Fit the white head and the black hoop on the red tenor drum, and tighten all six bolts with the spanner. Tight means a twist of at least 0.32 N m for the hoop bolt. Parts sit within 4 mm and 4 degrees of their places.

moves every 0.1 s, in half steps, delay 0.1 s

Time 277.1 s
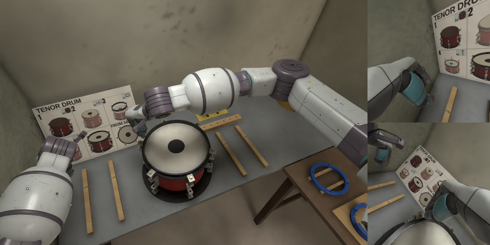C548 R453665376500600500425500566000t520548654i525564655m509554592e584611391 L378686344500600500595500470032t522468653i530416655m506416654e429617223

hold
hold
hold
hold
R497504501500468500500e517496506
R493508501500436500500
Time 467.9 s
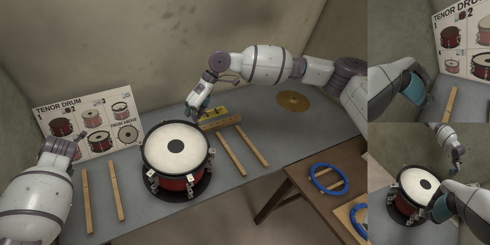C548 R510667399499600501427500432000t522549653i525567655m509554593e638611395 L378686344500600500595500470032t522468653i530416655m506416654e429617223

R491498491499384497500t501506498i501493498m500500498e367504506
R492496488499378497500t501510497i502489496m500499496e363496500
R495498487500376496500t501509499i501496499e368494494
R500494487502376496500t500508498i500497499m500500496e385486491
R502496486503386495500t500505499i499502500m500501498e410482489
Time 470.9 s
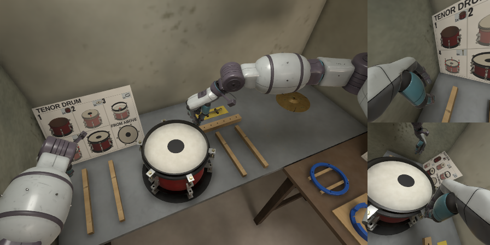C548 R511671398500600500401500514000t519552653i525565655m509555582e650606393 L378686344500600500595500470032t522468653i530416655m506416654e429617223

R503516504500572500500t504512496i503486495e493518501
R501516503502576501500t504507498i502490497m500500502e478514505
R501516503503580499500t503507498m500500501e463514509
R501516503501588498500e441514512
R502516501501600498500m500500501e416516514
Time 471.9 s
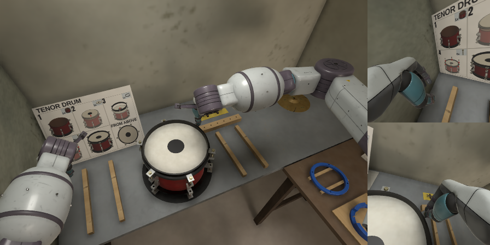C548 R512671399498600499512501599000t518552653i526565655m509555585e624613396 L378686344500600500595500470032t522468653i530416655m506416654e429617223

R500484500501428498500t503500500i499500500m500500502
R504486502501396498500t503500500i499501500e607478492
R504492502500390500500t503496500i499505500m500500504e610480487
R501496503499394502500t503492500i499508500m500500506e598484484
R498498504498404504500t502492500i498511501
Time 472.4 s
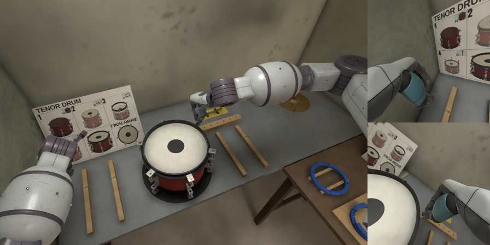C548 R512668399502600500446501584000t520548654i525565655m509555588e638609395 L378685344500600500595500470032t522468653i530416655m506416654e429617223

R498498504497416505500i498512501m500500504e561484487
R498498504497422505500i500505499
R498496504498424504500
R496498503498428504500
R495498502497430503500t500502500i500499500e495498502
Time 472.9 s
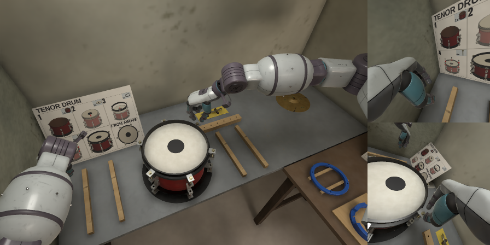C548 R512668400501600501403501525003t521541654i524576655m509554593e651607393 L378686344500600500595500470032t522468653i530416655m506416654e429617223

R495500502497430501500t500506499i500496500
R495498502497430501500t500507499
R494498499497428501500t500506500i500495500
R494498499498424499500i500495500
R495498497498416499500t500503500i501495500
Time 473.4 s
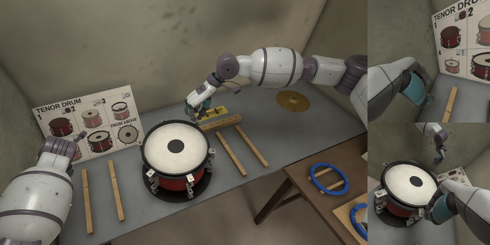C548 R511667400500600501407500463000t521548653i524571655m509554593e646609394 L378686344500600500595500470032t522468653i530416655m506416654e429617223

R493498497498406499500t500504500i501495500
R492498494498396499500t500503499i500498499m500500499
R491498491499386497500t501507498i501494498m500500497e373504507
R493498490500378496500t501512496i502489496m500499496e365496501
R494496489502376496500t501513496i502487496m500499496e367492496
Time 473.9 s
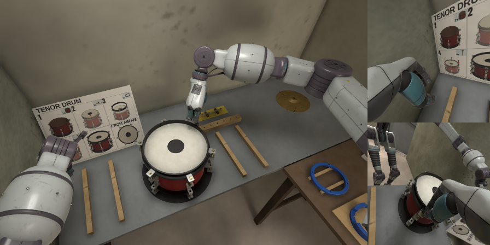C548 R510667399499600500473500404000t521551653i525567655m509555591e623614396 L378686344500600500595500470032t522468653i530416655m506416654e429617223

R498496486502376496500m500500496e381490491
R500496487502378496500m500500496e399482489
R501496489500412496500m500500496e432482490
R501498494501460494500m500500496
Rm500500496
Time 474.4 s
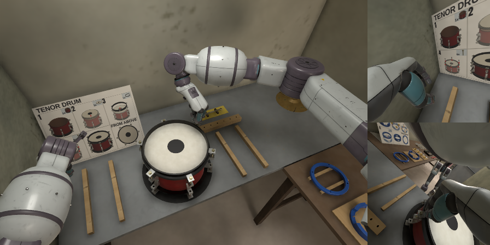C548 R509666396498600499559500419000t521552653i525566655m509554586e597611394 L378686344500600500595500470032t522468653i530416655m506416654e429617223

Rm500500496
Rm500500496
R506510505m500501497e504494502
R515524511e512494503
R515530511500504500500m500502499
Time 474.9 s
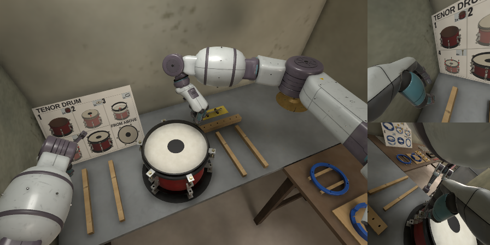C548 R510668397501600500562500422000t521552653i525566655m509555579e596610394 L378686344500600500595500470032t522468653i530416655m506416654e429617223

R508530506500510500500
R501522503502544501500
R499518502500586500500e558518507
R499518502499612502500e591516509
R498518504497620501500e609514507
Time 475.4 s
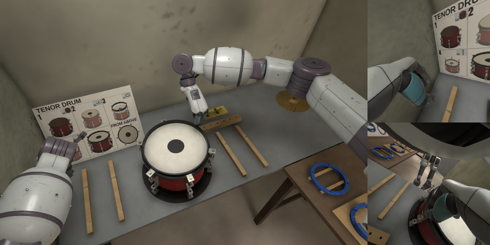C548 R512671398501600501525501403000t521552653i525567655m509556579e603611395 L378686344500600500595500470032t522468653i530416655m506416654e429617223

R500518504497622503500e624510503
R500518504498622504500e631502497
R500518504498614504500e621498492
R500516504498602504500e603498488
R500516504498592504500e586494487
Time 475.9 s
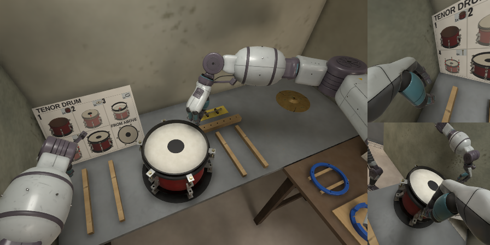C548 R511671398502600501428502430000t520553653i525566655m509556579e632611396 L378686344500600500595500470032t522468653i530416655m506416654e429617223

R498516504498582504500e572486487
R500516504500574504500e553484490
R501516503501570503500e546486491
R501516503501568503500t501506498i501493497m500499501e532490493
R502518501499568502500t501505499i501494498m500499503e523508493
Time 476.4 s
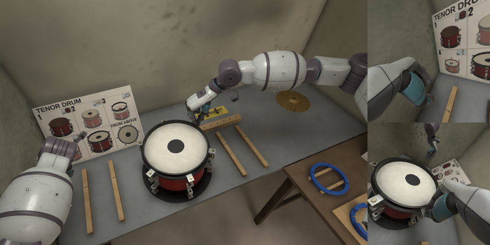C548 R511671398501600500400501493000t520553653i525567655m509556579e648607393 L378686344500600500595500470032t522468653i530416655m506416654e429617223

R501518503499568502500m500499504e513522495
R501516503502568501500t502504499m500499504
R502518501502572501500m500499503
R500518500500578500500m500500502
R500518500501582498500t502504499i501492498
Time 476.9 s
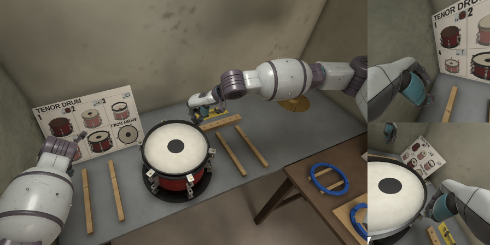C548 R511671399500600499415500553000t520553652i524568656m509554584e650609393 L378686344500600500595500470032t522468653i530416655m506416654e429617223

R500518500501592498500m500500501e432514513
R499518502501604498500e409514515
R500518500502612496500e388518514
R500516500502614496500e379526510
R500506500502582496500e410516504
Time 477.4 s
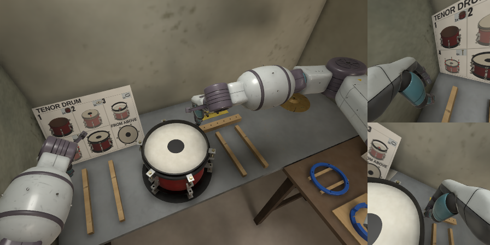C548 R512671399498600498488501599000t519553653i524568656m509554585e632612396 L378686344500600500595500470032t522468653i530416655m506416654e429617223

R498492499503534495500
R499486502503470497500m500500501
R502486501503416499500t502506498i501492497e583478497
R506490501501390498500t502503499i501495498m500500502e614476491
R504492500500388500500t501496499i500502499m500500504e611482485
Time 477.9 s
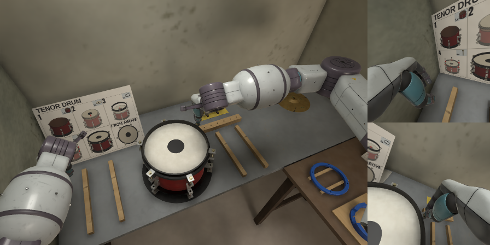C548 R512669399501600500476500597000t520552653i525567655m509554586e629611396 L378686344500600500595500470032t522468653i530416655m506416654e429617223

R499494502498398504500t501490500i499508500m500500507e596488483
R498498504498410504500t501490500i499508500
R498500504498418504500e554486488
R498498504498422504500
R498496504496426503500
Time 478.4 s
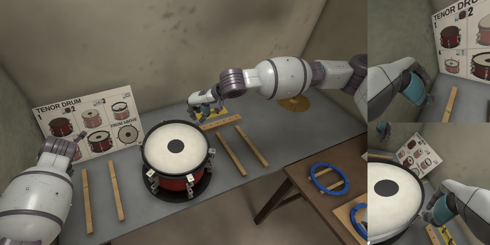C548 R512668399502600501411501547003t521541653i524575655m509554593e649608393 L378686344500600500595500470032t522468653i530416655m506416654e429617223

R498498504496428503500e507496499
R496498505497430503500t500501500i500498500
R495498502497430501500t500505500i501495500
R494498499497428501500
R494500499497428501500i501495500
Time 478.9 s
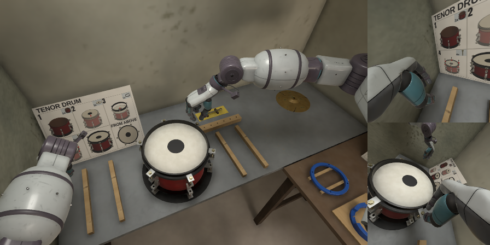C548 R511667400501600501400501491001t521542653i524573655m509554593e649607393 L378686344500600500595500470032t522468653i530416655m506416654e429617223

R494500499498422499500t500504500i500495500
R495498497498412499500i500495500
R493498497498404499500t500504500
R492498494499394497500t500504500e383512510
R491498491499382497500t500501499i501497499e367502506
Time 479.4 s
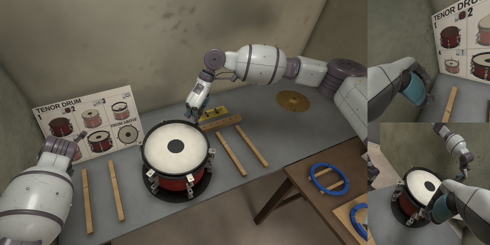C548 R510667399499600501440500420000t522548653i525566655m509554593e633613395 L378686344500600500595500470032t522468653i530416655m506416654e429617223

R492496488499378497500t500505498i501492498m500500498e365496501
R495498487500378496500t501509497i502488496m500499496e373494494
R500494487502376496500t501512497i502487496e386486489
R501496487502384496500m500500496e408480488
R502498492503426495500t501511496m500500496e444484492
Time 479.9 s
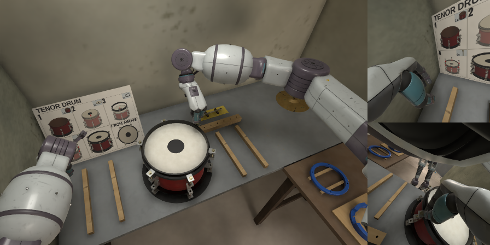C548 R509667397498600500534500406000t521549653i525564655m509554590e603612395 L378686344500600500595500470032t522468653i530416655m506416654e429617223

Rt501508498i501493498m500500496
R502498501502494496500t501506499i501496499m500500496
Rt501507498i501495498m500501498
Rt500506498i500497499m500501500
Rt501508498i501494498m500500503
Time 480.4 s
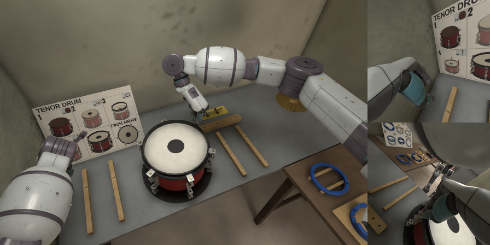C548 R510666396500600500563500422000t521549653i525565655m509554584e596610394 L378686344500600500595500470032t522468653i530416655m506416654e429617223

R502506501t501513496i502487496m500500499
R511520510m500500497e510494502
R516530514500504500500t502511496i502488496e514498502
R511530510500508500500t501506498i501493498m500501497e514506502
R504526502499532502500t501505498i501494498m500500501e521514503
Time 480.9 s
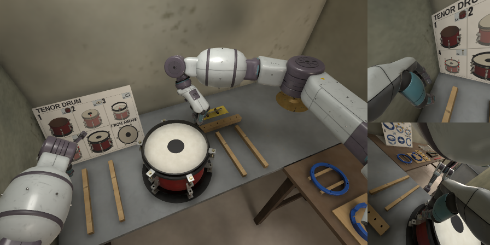C548 R511670398500600501562500421000t521550653i525565655m509555582e598610394 L378686344500600500595500470032t522468653i530416655m506416654e429617223

R498516499500572500500t501507498i501493498e550516506
R497516501500606500500t501507498i500495498e580518508
R498516504499620502500t501504500i500499500m500500504e604518509
R498516504498622504500t501504499m500500505e622512504
R498516504498622504500t501503499i500501500m500500506e629506498
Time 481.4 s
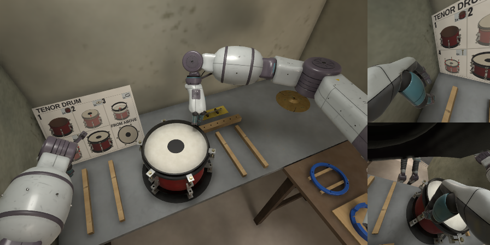C548 R512671397501600502499502400000t521549654i525563655m509554584e612612396 L378686344500600500595500470032t522468653i530416655m506416654e429617223

R497516505498616504500t501503499m500500505e622500493
R499516506498606504500t501504499i500499500e606494490
R499516506498596504500t501505499i500499500m500500502e592488488
R500516504500586504500m500500499e577488487
R500516504500576504500t501511497i501493498m500500497e561490488
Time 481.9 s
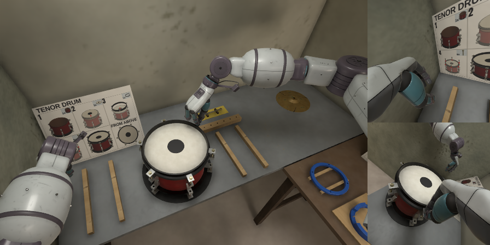C548 R511671398502600500412502453000t521548654i525564655m509554591e639610395 L378686344500600500595500470032t522468653i530416655m506416654e429617223

R499516506500570504500t501509498i501495499m500500496e549488490
R500516504501568503500t501508498i500496499e539488492
R500516504501568503500t501506498i500498499m500500499e525498494
R502516505502568501500t500503499i499501500m500500502e518516495
R502516505502568501500t501511497i501492498e503522497
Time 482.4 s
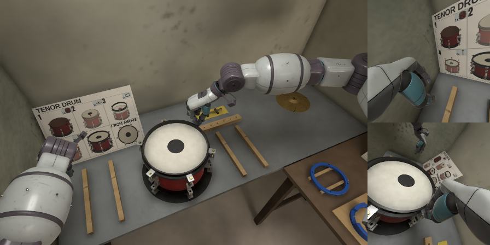C548 R511671398500600499401500514000t521549654i525564655m509554587e650606393 L378686344500600500595500470032t522468653i530416655m506416654e429617223

R502516505502570501500t502515496i502487496m500500497e491518500
R502516505500576500500e476516504
R502516505501580498500t502512496i502490497e461512508
R502516505501590498500t501504499i500499500m500500497e439514512
R502518505502600496500t501502499i499501500m500500502e414516515
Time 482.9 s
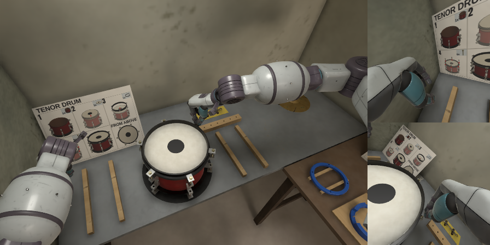C548 R511671398499600499431501572000t521549654i526564655m509554585e647610393 L378686344500600500595500470032t522468653i530416655m506416654e429617223

R503516504502610496500m500500505e394520515
R503516504502618496500m500500507e378524512
R502508501504594495500m500500505e395520507
R502494501503548493500m500500503e439506503
R502486501503488495500
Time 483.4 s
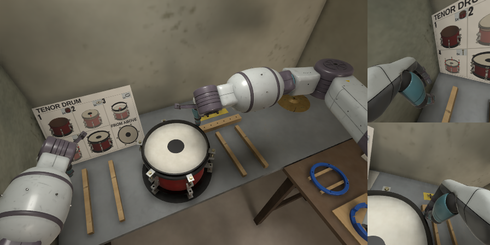C548 R512671399498600499512501599000t520547654i525563655m509554591e624614396 L378687344500600500595500470032t522468653i530416655m506416654e429618223

R504484502501430498500t501505499i500501500m500500501
R506490501500396500500t501504499i500502500e605476492
R505492503500388500500t501499500i499506501m500500501e614478487
R501494503501394503500t501495500i499510501e602484484
R497498503498406504500t501494499i499507499
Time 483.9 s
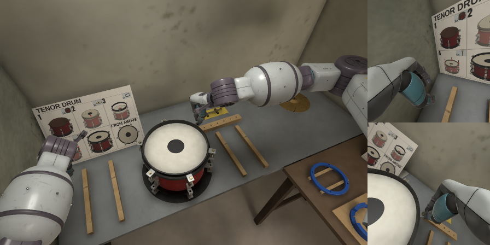C548 R512668399502600500445501584000t520546654i525564655m509554592e638610395 L378686344500600500595500470032t522468653i530416655m506416654e429617223

R497500503498416504500i499511500e559490488
R498498504498420504500i499508499e537482491
R499498502498426504500
R498496504496430503500
R497500503497430503500t500501500
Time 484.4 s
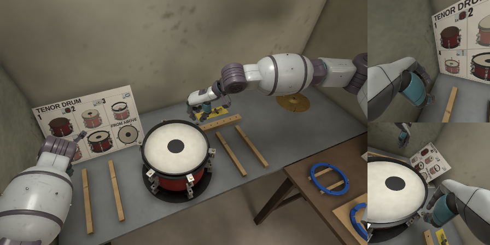C548 R512668400501600501405501532003t521541653i524575655m509554593e651606393 L378686344500600500595500470032t522468653i530416655m506416654e429617223

R495498502497428503500t500504500i500496500
R493500501497428501500
R494498499498428499500t500504500i501495500
R494500499498426499500t500504500i501495500
R493498497498416499500i501495500
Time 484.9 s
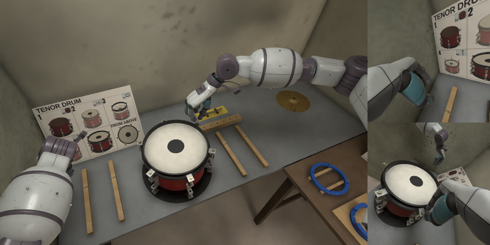C548 R511668400500600501405501469000t521545653i524572655m509554593e646609394 L378686344500600500595500470032t522468653i530416655m506416654e429617223

R493498497498406499500t500504500i500495500
R492498494498394499500t500504500i500496500e389512510
R491500491499384497500t500504500e373502507
R492498490500380496500t500503499i501495499e365496501
R495498487500378496500t501507498i502491497m500500497e367496496
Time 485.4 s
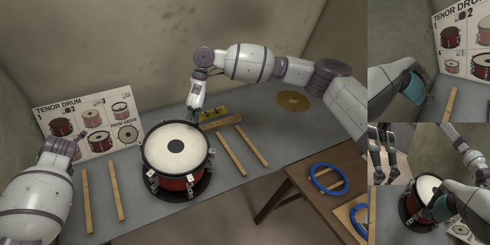C548 R509667399498600500473500404000t521549654i525567656m509554593e622613396 L378686344500600500595500470032t522468653i530416655m506416654e429617223

R497494488502376496500t501508497m500499496e381486491
R501496487502378496500t501513496i502487496e399484489
R502496490502412496500m500500496e434482491
R503498495503460495500m500500496
R503500499502490496500m500500496
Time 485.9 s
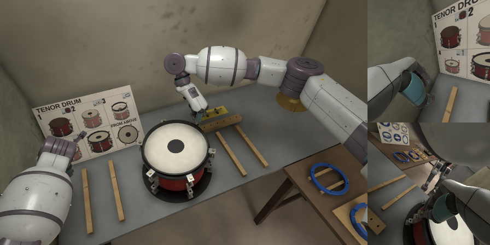C548 R509667396498600499559501419000t521550653i525565655m509553588e598611394 L378686344500600500595500470032t522468653i530416655m506416654e429617223

R502500501t501510497i501490497m500500496
Rt501509497m500500496
R500502500t501506498i501494498m500501497
R508516506t501503500i500499500m500501501e505494503
R516528512t501503499i500501500m500500506e512498503
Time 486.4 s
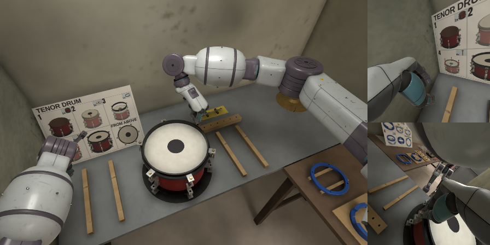C548 R510667396500600500562500422000t521549654i525563655m509554582e596610394 L378686344500600500595500470032t522468653i530416655m506416654e429617223

R513532510500506500500t501503499m500500508e513506501
R505528504500522500500m500500507
R500518500500560500500m500500505
R497516501500598500500t501506499i500499500e571518509
R498516504500618500500t501508499i500499500m500500501e600514509
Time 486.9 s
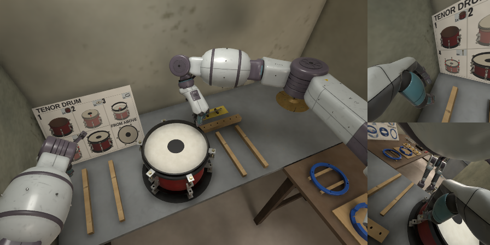C548 R512671397500600501537501407000t521547654i525563654m509554591e601612395 L378686344500600500595500470032t522468653i530416655m506416654e429617223

R499516506499622502500t501507499m500500497e616510506
R500516504498622504500t501507498i500497499m500500498e625508501
R498516504498618504500t501503499i500499500m500500499e626504495
R498516504498608504500t501505499i500497499m500500501e617494490
R499516506497600505500t501509498i501493498m500500499e601490487
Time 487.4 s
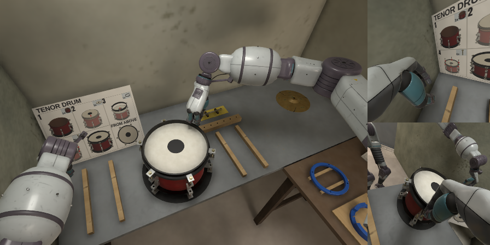C548 R511671398502600501437502423000t521549654i525565655m509554590e628612396 L378686344500600500595500470032t522468653i530416655m506416654e429617223

R500516504499590506500t501505499i500498500m500500499e586486487
R500516504500578504500t501503499i500501500m500500501
R500516504501572503500
R500516504501570503500
R500516504501568503500m500500502
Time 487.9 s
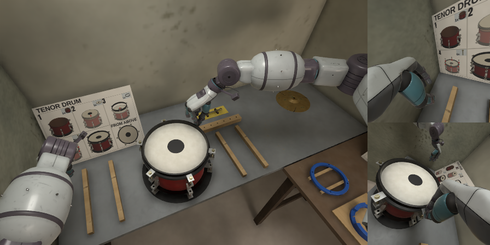C548 R511671398501600500402501480000t521548654i525564655m509554591e647607394 L378686344500600500595500470032t522468653i530416655m506416654e429617223

R503516504501566503500e516512494
R502516505502566501500e511520496
R500516504500570500500
R500516504500576500500m500500497
R501516503503580499500m500500499
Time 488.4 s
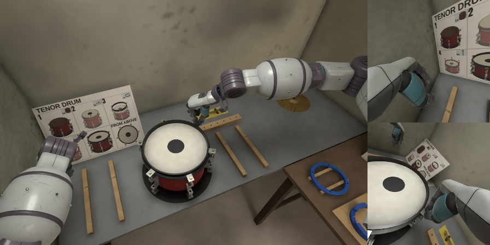C548 R511671398500600499411500546000t521547654i526563655m509554592e650609393 L378686344500600500595500470032t522468653i530416655m506416654e429617223

R503516503503586499500e448512511
R503516503501596498500e425512514
R503516503502608496500e400518515
R502516501502616496500e380522512
R502512501503606495500e384522508
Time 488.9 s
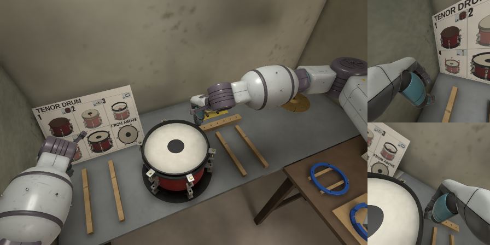C548 R512671399498600498476501597000t520547654i526563654m509554591e636612395 L378686344500600500595500470032t522468653i530416655m506416654e429617223

R500498500503562495500
R499488502503508495500
R501484503502450496500m500500501
R504486502501410498500e593476495
R506492501502392501500t501501499i499505501e613478489
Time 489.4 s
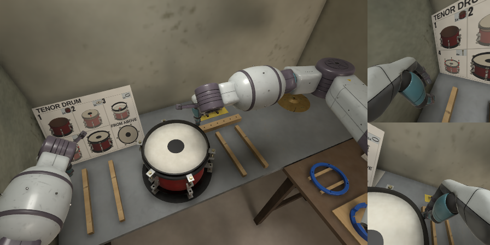C548 R511669399501600499490501599000t521547654i525563655m509554592e625613396 L378686344500600500595500470032t522468653i530416655m506416654e429617223

R502494501501392503500t501496499i498512502e609484484
R501500503498402504500t501494499i499507499
R497496505497410503500i499511500e570480486
R498500504497418503500t500496500i499507499
R496496503498426504500m500500501
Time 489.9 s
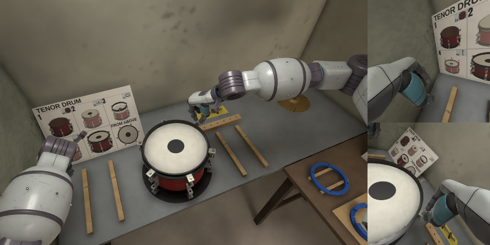C548 R512668400502600501416501555000t521542653i524571655m509554592e647608393 L378686344500600500595500470032t522468653i530416655m506416654e429617223

R498498504496430503500e515494496
R496498503496430503500t500503500i500498500
R496498503496432503500t500506500i501495500
R496500500497432501500i501494500
R493498501497430501500t500505500i501494500
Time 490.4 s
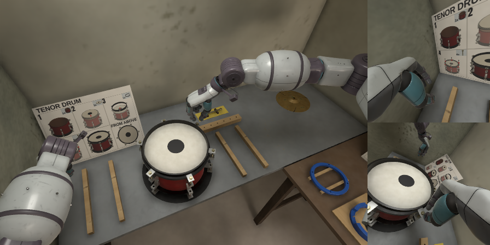C548 R511668400501600501400501501000t521543653i524573655m509554593e650607393 L378686344500600500595500470032t522468653i530416655m506416654e429617223

R494498499497424501500t500504500i501494500
R495500497498418499500t500504500
R493500497498412499500t500501500
R489498495499400497500t500504498i500494498m500500499
R491498491499390497500t501509497i501490497m500500496e379508510
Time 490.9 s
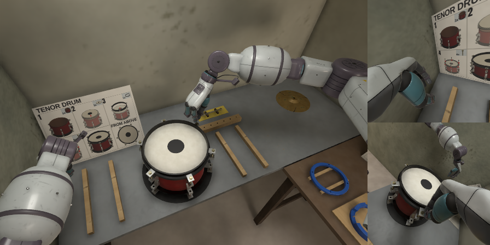C548 R510667400499600501429500430000t521549654i525567656m509554593e637612395 L378686344500600500595500470032t522468653i530416655m506416654e429617223

R492498490499386497500t501513496i502487496m500499496e374496505
R494496489500386496500i502488496m500500496e375494499
R495496487500386496500m500500496e380494493
R497496488500400496500t501509497i501492497m500500496e402480492
R499498493500440496500t501513496i502488496m500500496e441478495
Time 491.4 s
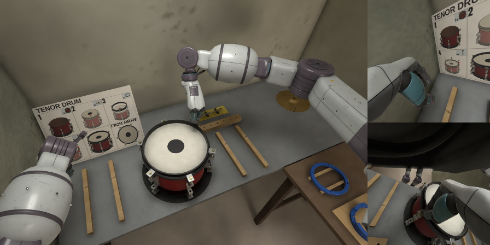C548 R509667397498600500522500402000t521550653i525564655m509554587e608613396 L378686344500600500595500470032t522468653i530416655m506416654e429617223

Rm500500496
Rm500500496
Rt501507498i501493498m500500497
Rt501506499i501496499m500501500
Rm500501503
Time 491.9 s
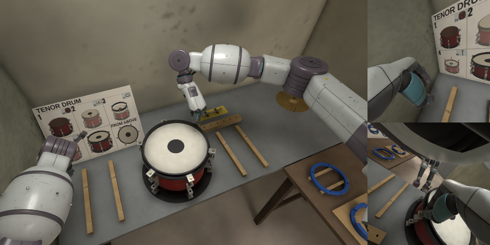C548 R509667397500600500538500407000t521549653i525564655m509554582e600610395 L378686344500600500595500470032t522468653i530416655m506416654e429617223

R501502498m500500505
R512514503t501503499i500499499m500500505
R521528507t501502500i500499500m500500505
R516532508500506500500m500500505
R505528503500516500500m500500504
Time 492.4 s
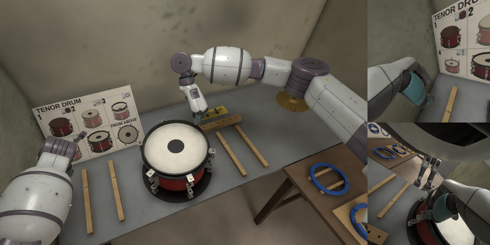C548 R511670398500600500538500407000t521548654i525565655m509554588e602612395 L378686344500600500595500470032t522468653i530416655m506416654e429617223

R500518500500540500500m500500503
R499518502500566500500t501503499e557510505
R500518504500580500500e573508505
R501518503500582500500m500500501e582508503
R499518502497582501500m500500499e586508500
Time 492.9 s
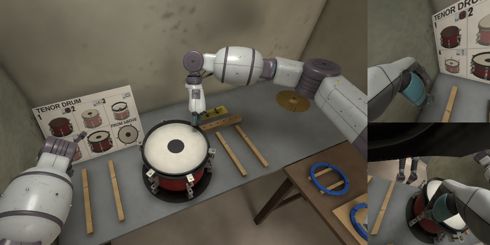C548 R511671398501600501497501400000t521549654i525565655m509554592e613613396 L378686344500600500595500470032t522468653i530416655m506416654e429617223

R498518504497582503500m500500497e589504497
R500518504498582504500m500500498e588500495
R500516504499582502500t502512497i501490497m500500498e586500491
R500516504499582502500t502503499i499500500e582494490
R500516504501582503500m500500501e576488489
